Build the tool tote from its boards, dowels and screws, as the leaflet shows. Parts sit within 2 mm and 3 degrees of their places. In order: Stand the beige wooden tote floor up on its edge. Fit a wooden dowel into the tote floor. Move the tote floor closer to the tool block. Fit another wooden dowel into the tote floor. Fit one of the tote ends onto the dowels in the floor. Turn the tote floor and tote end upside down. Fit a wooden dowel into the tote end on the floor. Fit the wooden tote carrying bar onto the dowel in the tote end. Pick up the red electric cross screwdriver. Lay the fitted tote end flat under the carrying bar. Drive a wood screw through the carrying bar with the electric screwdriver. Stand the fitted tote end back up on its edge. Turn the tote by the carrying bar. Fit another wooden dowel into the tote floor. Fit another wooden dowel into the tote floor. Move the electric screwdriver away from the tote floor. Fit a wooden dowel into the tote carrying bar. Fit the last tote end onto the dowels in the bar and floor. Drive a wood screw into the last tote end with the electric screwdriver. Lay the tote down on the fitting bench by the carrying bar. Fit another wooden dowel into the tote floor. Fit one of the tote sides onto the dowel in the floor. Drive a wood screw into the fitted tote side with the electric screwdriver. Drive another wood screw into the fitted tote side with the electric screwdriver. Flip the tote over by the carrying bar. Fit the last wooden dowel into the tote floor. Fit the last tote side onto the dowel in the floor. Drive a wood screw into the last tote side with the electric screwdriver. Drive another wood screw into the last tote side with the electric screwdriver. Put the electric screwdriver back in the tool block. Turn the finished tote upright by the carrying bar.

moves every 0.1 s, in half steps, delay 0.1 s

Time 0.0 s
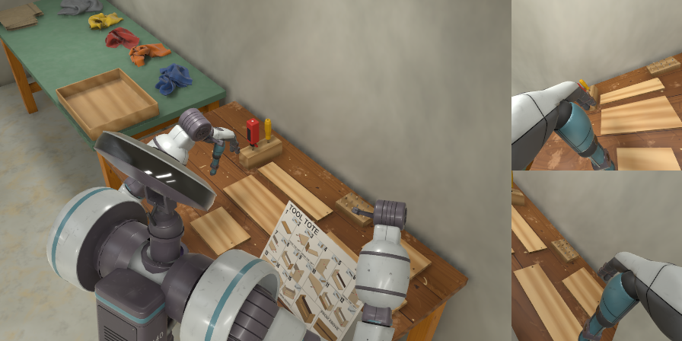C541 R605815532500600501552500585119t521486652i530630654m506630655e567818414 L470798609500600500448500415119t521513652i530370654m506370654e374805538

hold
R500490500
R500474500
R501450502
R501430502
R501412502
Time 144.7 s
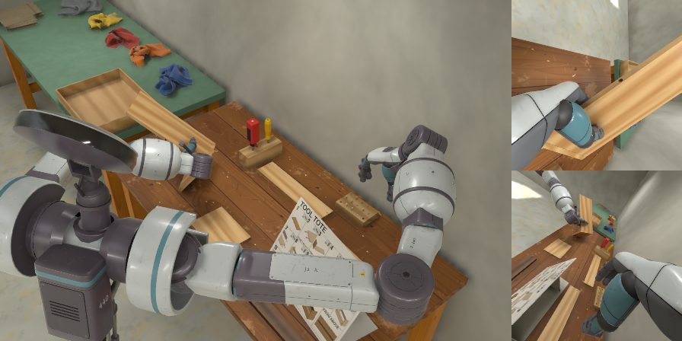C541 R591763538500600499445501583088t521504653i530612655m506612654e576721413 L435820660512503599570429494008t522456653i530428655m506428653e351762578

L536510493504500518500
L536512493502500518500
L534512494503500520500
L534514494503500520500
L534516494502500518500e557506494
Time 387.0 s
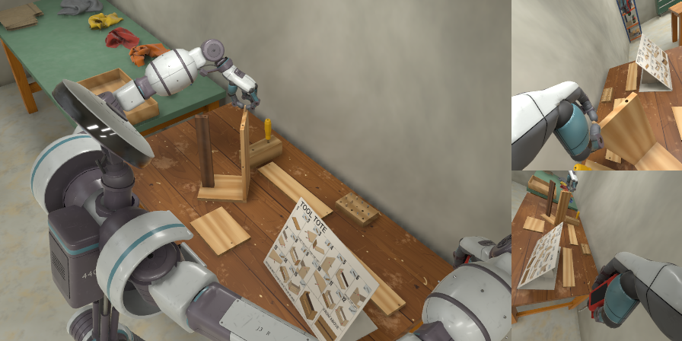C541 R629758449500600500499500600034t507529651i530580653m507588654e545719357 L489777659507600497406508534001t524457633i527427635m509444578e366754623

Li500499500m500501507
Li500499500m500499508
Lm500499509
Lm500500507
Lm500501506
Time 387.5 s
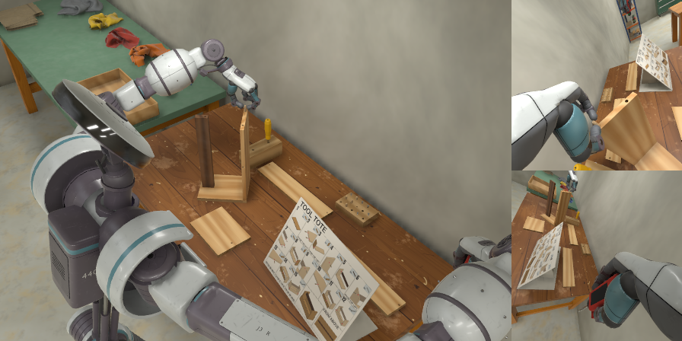C541 R629757449500600500499500600034t507529651i530580653m507588654e545719357 L489777659507600497406508534004t524459633i527425635m509444586e366754623

Lm500501504
hold
hold
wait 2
L497490500
L497480500
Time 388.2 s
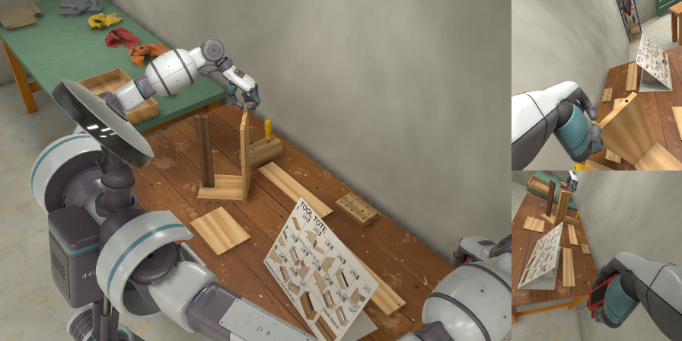C541 R629758449500600500499500600034t507529651i530580653m507588654e545719357 L489777659507600497406508534003t524459633i527424635m509445593e366754623

L497470500
L498472499
L500482500
L500494500
L499500502
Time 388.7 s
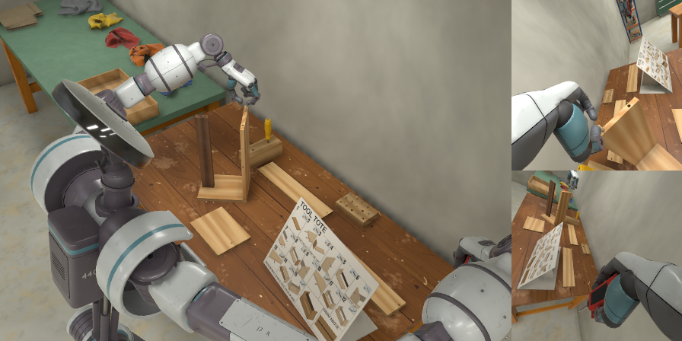C541 R629757448500600500499500600034t507529651i530580653m507588654e545719357 L489771659507600497406508534003t524459633i527424635m509445593e367752624

Lt500499500i500502500
Lt500495500i500505500
hold
Li501505500
Lt500497500i501505500
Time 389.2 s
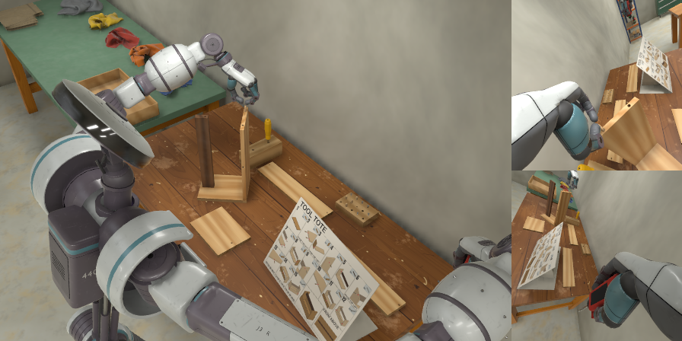C541 R629757449500600500499500600034t507529651i530580653m507588654e545719357 L489771659507600497406508534000t524455633i527429635m509445593e367752624

Li501505500
Lt500497500i500504500
Lt500497500
Lt500496500
Lt500499499i500503498
Lt501496498i501506497m500501496
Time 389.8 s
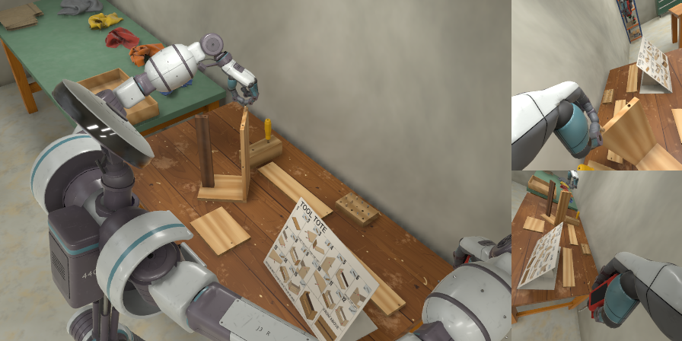C541 R629758449500600500499500600034t507529651i530580653m507588654e545719357 L489771659507600497406508534000t524451633i528434636m509445593e367752624

Lt501499499i501503499
Lm500500496
L500500500m500500496
L504502498503500502500i500502499
L510502497504500505500t500499499m500500497
L514502495503500510500
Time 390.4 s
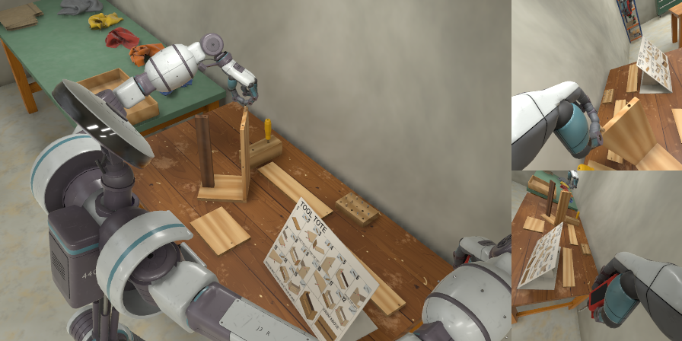C541 R629757449500600500499500600034t507529651i530580653m507588654e545719357 L489771659507600498406507534000t524451633i528435636m509446586e367752624

L514504495503500510500i500501499
L508512496502500507500
L504518498502500504500
L500520500
L497520500t500499500
